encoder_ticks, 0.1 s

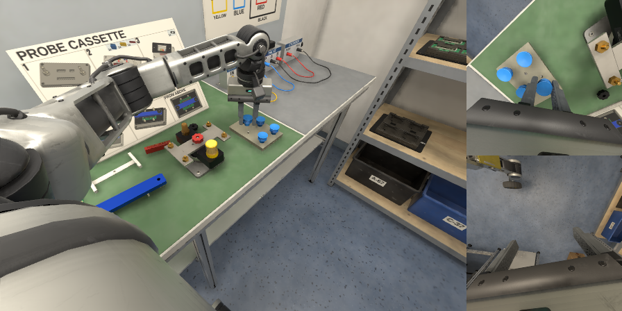R joints -5 123 7 114 -59 78 -79, 351 -370 206, 0 0 -100, 97 24 0, 110. L joints 70 45 -63 76 -106 98 -121, 527 306 65, 0 0 -100, -53 85 0, 27. Torso joints 400. Base. Head 36 46. Camera 105 48 424, 56 41 -72, 59 -80 0
1990,3442,2129,3343,1373,2938,1144,110,2850,2557,1326,2916,837,3169,673,27,400,0,0,2048,2462,2570

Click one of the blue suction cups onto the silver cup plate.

1991,3442,2129,3344,1373,2938,1145,110,2867,2647,1359,3042,891,3234,713,17,400,0,0,2048,2461,2570
